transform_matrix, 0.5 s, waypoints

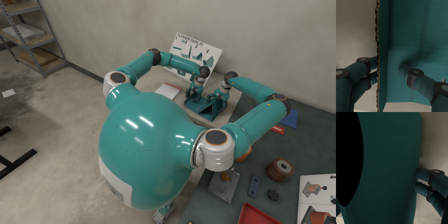R 507 -64 909, 0 14 -99, 1 -99 -14, 70, tips 0 -49 144, 12 39 146, -12 38 146. L 490 101 888, 0 19 -98, 0 -98 -19, 20, tips 0 18 145, 12 -19 147, -12 -19 147. Base. Camera -276 -271 1633, 55 41 -73, 63 -78 4
right matrix: 1.000 0.014 0.004 0.507 0.014 -0.990 0.138 -0.064 0.005 -0.138 -0.990 0.909; gripper: 0.070; thumb: 0.000 -0.049 0.144; index: 0.012 0.039 0.146; middle: -0.012 0.038 0.146
left matrix: 1.000 -0.002 -0.004 0.490 -0.001 -0.982 0.190 0.101 -0.005 -0.190 -0.982 0.888; gripper: 0.020; thumb: 0.000 0.018 0.145; index: 0.012 -0.019 0.147; middle: -0.012 -0.019 0.147
base: 0.000 0.000 0.000

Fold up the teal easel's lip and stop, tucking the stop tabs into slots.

right matrix: 1.000 0.014 -0.012 0.504 0.015 -0.991 0.134 -0.062 -0.010 -0.134 -0.991 0.890; gripper: 0.056; thumb: 0.000 -0.006 0.135; index: 0.012 0.001 0.136; middle: -0.012 0.002 0.137
left matrix: 1.000 -0.011 -0.006 0.491 -0.010 -0.997 0.076 0.114 -0.007 -0.076 -0.997 0.887; gripper: 0.019; thumb: 0.000 0.020 0.146; index: 0.012 -0.016 0.146; middle: -0.012 -0.016 0.146
